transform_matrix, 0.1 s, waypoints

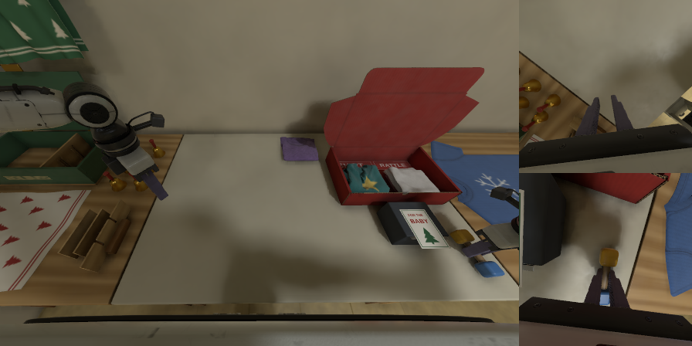R 296 -627 17, 2 -18 -98, 7 -98 18, 15. L 425 286 142, 0 0 -100, -65 -76 0, 28. Base. Head 0 50. Camera 147 0 552, 64 0 -77, 0 -100 0
right matrix: 0.998 0.068 0.016 0.296 0.070 -0.982 -0.176 -0.627 0.004 0.176 -0.984 0.017; gripper: 0.015
left matrix: 0.760 -0.649 -0.003 0.425 -0.649 -0.760 0.002 0.286 -0.003 0.000 -1.000 0.142; gripper: 0.028
base: 0.000 0.000 0.000
head: -0.001 0.871

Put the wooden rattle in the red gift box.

right matrix: 0.997 0.068 0.018 0.306 0.071 -0.982 -0.176 -0.627 0.005 0.177 -0.984 0.077; gripper: 0.010
left matrix: 0.760 -0.649 -0.003 0.424 -0.649 -0.760 0.002 0.286 -0.003 0.000 -1.000 0.142
head: -0.002 0.870
